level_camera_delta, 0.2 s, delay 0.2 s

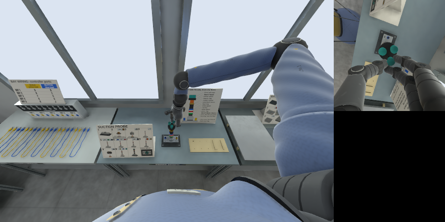R 58 662 482, -5 99 9, -25 -10 96, 0, tips 0 -14 175, 15 18 178, -15 -3 173. Base. Head -9 48. Camera 949, 0 75 66, 100 0 0

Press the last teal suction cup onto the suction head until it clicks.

R501508499500502500500t500520491i500471486m500494497 B500500500
